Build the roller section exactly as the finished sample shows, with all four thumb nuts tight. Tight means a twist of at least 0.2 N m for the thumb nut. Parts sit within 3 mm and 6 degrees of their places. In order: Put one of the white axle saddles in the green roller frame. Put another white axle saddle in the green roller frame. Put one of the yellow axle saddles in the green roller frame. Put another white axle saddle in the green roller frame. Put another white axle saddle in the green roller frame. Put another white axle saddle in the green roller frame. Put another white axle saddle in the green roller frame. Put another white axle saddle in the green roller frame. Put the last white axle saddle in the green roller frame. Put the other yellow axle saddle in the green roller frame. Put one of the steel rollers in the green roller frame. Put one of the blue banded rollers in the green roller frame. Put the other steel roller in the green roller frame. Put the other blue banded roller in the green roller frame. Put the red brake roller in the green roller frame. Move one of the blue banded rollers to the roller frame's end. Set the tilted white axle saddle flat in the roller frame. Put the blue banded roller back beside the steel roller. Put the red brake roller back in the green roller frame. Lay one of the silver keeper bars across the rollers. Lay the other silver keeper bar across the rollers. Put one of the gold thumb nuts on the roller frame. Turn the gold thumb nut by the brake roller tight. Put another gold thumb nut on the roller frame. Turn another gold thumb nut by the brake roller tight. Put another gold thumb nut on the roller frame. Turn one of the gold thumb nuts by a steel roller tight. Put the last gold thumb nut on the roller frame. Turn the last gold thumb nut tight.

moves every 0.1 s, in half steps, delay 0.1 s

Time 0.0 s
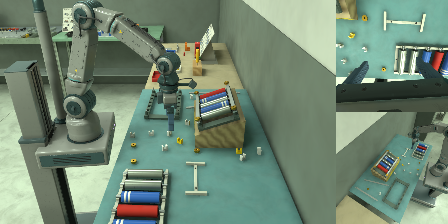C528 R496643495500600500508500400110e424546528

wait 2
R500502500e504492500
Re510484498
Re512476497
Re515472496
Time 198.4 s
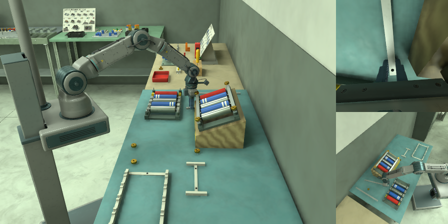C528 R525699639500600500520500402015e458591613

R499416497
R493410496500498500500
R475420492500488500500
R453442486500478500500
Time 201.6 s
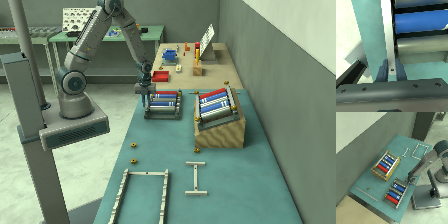C528 R462685615500600500600500492015e432546593

R500502500503500499500
R500502500
R500506500
R500512500
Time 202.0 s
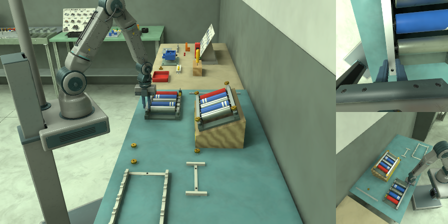C528 R462686615500600501600500492015e433547593

R500512500500496500500
R500510500500494500500
hold
hold
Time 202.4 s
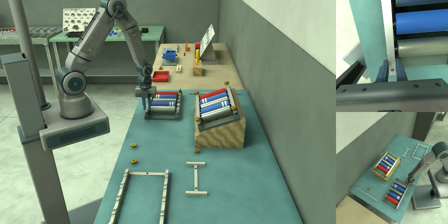C528 R462688615500600501600500494015e435548594

hold
R500500500500498500515
R500500500500498500511
hold
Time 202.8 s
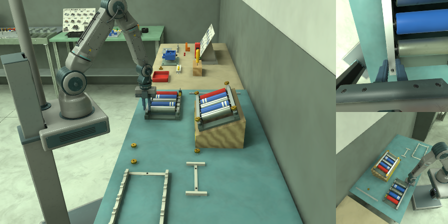C528 R462688615500600501600500494029e435548594

hold
R502488501
R505466503
R521452512
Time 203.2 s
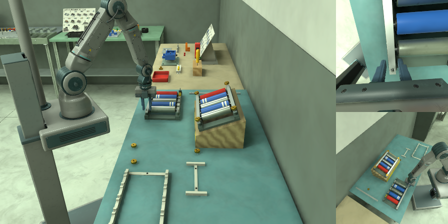C528 R462688615500600501600500495026e434548594

R542454527
R555472538
R550490538
R533502527
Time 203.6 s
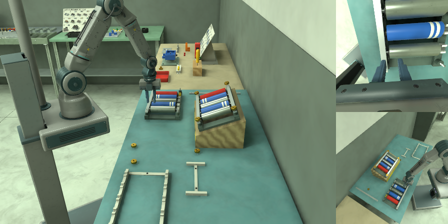C528 R470679620500600501600500495026e432545592

R514502511
hold
R500500500
hold
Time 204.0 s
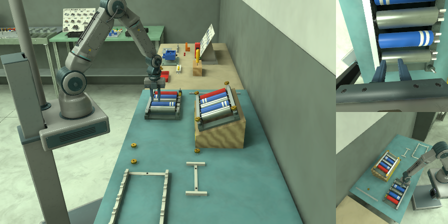C528 R474679623500600501600500495026e434547593

B504500500
B514500500
B529500500
B543500500
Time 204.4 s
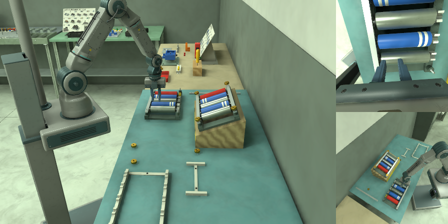C528 R476679624500600501600500495026e436548594

B553500500
B558500500
B558500500
B552500500
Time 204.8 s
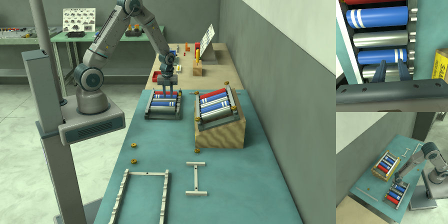C528 R494679635500600501600500495026e454548605

B542500500
B529500501
B514500501
hold
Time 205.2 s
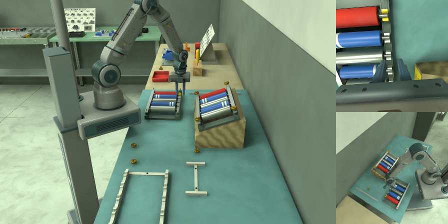C528 R511679645500600500600500495026e470548615

hold
hold
hold
hold
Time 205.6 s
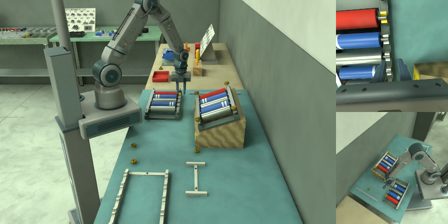C528 R511679645500600501600500495026e471548615

hold
R520496523500518500508
R541494549500538500500
R553494566500556500500
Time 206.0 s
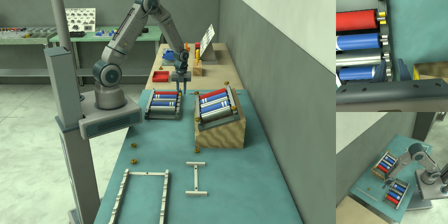C528 R512679647500600501599500490031e471548616

R558496573500568500500
R560498574500574500500
R560504574500574500500
R555506569500574500500
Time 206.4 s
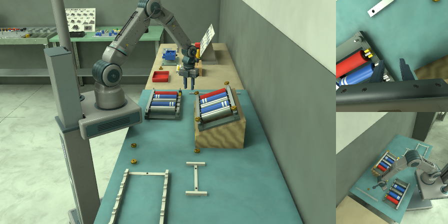C528 R525678662500600500584500445034e473556627

R553506568501574498500
R551508569501574498500
R552514572500574500500
R551530569500570500500
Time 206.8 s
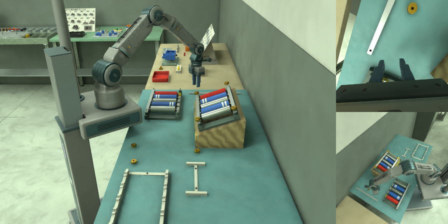C528 R536679677500600500543500410034e476568639

R545544562501562498500
R534550541501544498500
R519544520501528498500
R508528506
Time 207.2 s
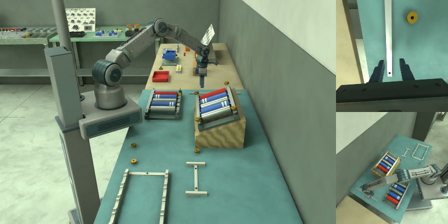C528 R545687689500600499500499400034e480587648

hold
hold
R498500499500500500500
R500500500
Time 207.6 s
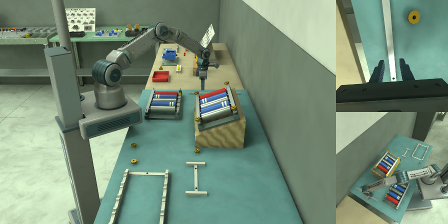C528 R546691690501600500494500400034e481590649

hold
R501502498
R502512501
R502524501
R502534501
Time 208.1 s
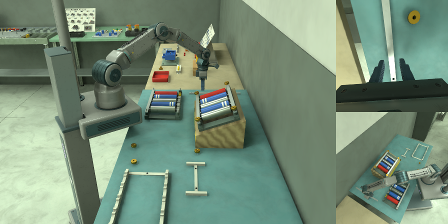C528 R546692690501600500494500400034e481591649

R503534499502500501500
R503526499
R502516501
hold
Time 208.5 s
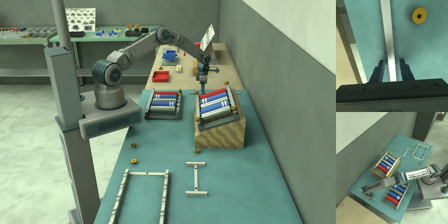C528 R547699690500600500494500400034e483595650

R500502500
R501502498500500500466
hold
R498500499
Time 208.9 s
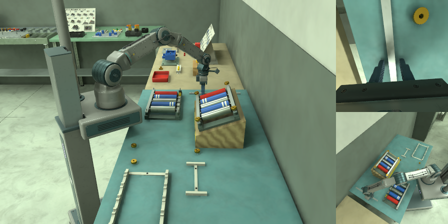C528 R547699691500600500494500400026e483596650

hold
hold
hold
R500472500500506500500
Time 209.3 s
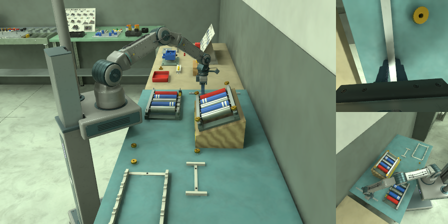C528 R547700691500600500494500400015e483596650

R499444502500512500500
R497420501500526500500
R491412496500538500500
R484410497500544500500
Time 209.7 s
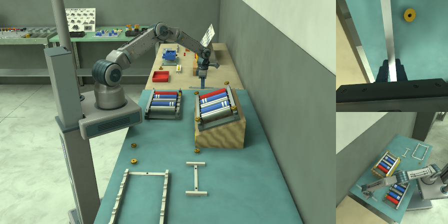C528 R546687691500600500480500402015e481590649

R475414497498546499500
R467422495498548499500
R459428493500546500500e445444502
R452440488500546500500e444446501
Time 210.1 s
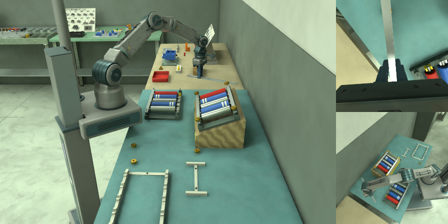C528 R540670690500600500447500415015e472577649

R445450484500548500500
R443460481500548500500
R441466476498546499500
R440474468497546501500
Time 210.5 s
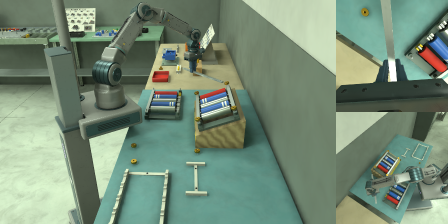C528 R529660686500600501421501439015e460565648

R441480462499546502500
R445488453500546500500
R448498443498546499500
R453514437497546501500
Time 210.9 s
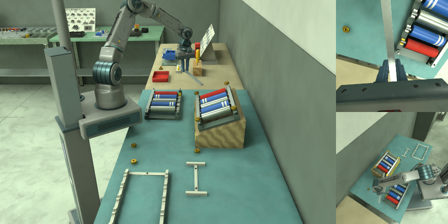C528 R516656678500600501405500470015e449555644

R460534436499546502500
R472560448500542500500
R483576467498534499500
R492578485498520499500
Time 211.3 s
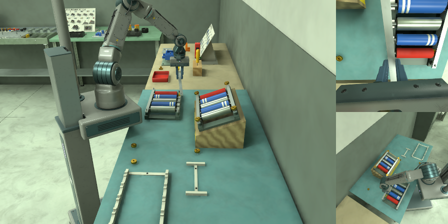C528 R508666666500600501400500502015e443551642

R497572496
R498560499
R501546498
R501524498
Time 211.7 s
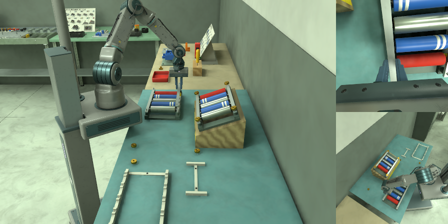C528 R508680665500600500400500507015e448558648

hold
hold
hold
R504502497
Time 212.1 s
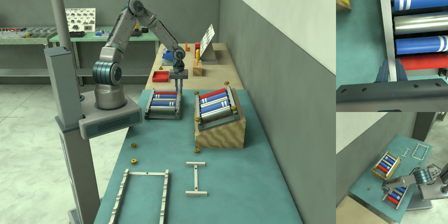C528 R508682665500600500400500507015e449560649

R506508496497502501500
R506512496
R504514497
R501512498500498500500
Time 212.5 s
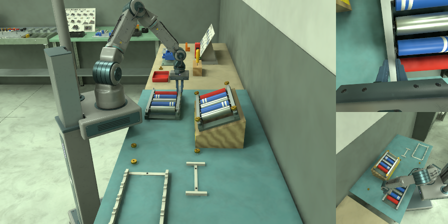C528 R509684664500600499400500508015e450561649

hold
R500504500
R498504499498502499500
R498508499
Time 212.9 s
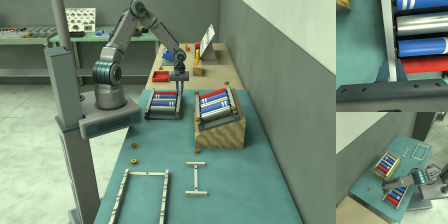C528 R509685664500600500400500508015e451562649

R501512498499500502500
R503516499499496502500
R504520497498494499500
R504520497498494499500
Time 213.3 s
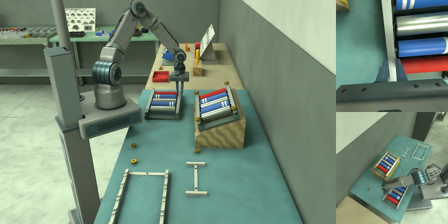C528 R509686664500600500400500507015e452562650

R503520499
hold
hold
R503500499500498500500
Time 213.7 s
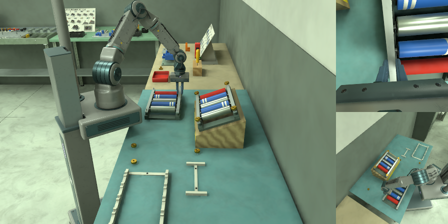C528 R509687664500600500400500507015e452563650

R502486501500500500500
R500476500
R498472499498502499500
R499484497
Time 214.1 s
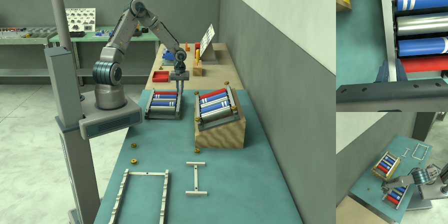C528 R509684664500600500400500507015e451561649

hold
R500498500500500500500
R500498500
hold
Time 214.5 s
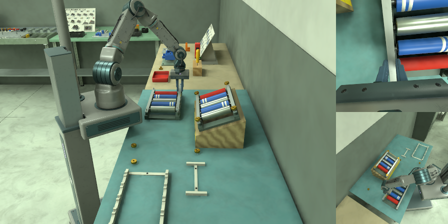C528 R509682664500600499400500508015e450560649

hold
R497508501500498500500
R496518503
R496520503
R499516502
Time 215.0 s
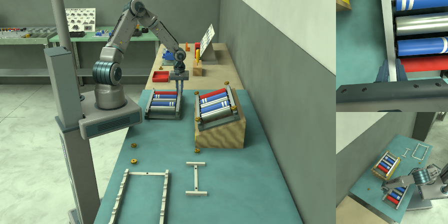C528 R509685664500600499400500507015e451561649

R501510503500498500500
R502506501
R499502502
R497500501500504500500
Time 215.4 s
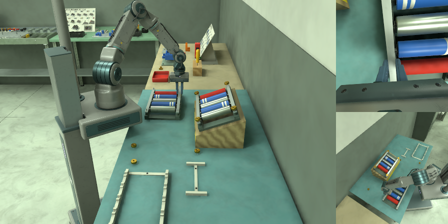C528 R509687664500600499400500507015e452563650

R497506501
R499512502500500500500e502508505
R500514500502496501500e505508504
R502510501503494499500
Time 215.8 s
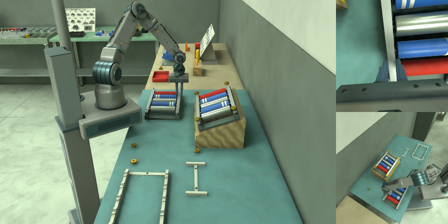C528 R508689664500600498400500507015e451564651

R503506499503494499500
hold
hold
hold
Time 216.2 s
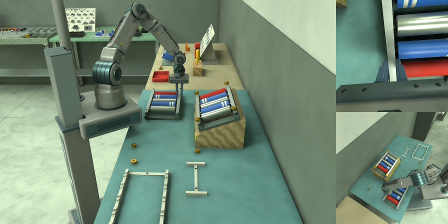C528 R508689664500600499400500506015e452564651

R502502501501498498515
R502502501501498498511
hold
R499502497500498500500
